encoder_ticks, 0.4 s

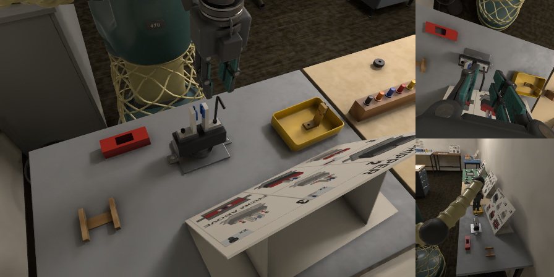R joints 118 23 86 92 -60 -97 -115, 684 47 221, -9 0 -100, -9 100 1, 32. Torso joints 464. Camera 1069 -88 601, -55 17 -81, 30 96 0
3385,2306,3026,3095,1371,940,740,32,464

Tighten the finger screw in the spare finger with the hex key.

3381,2308,3021,3104,1368,950,744,25,464
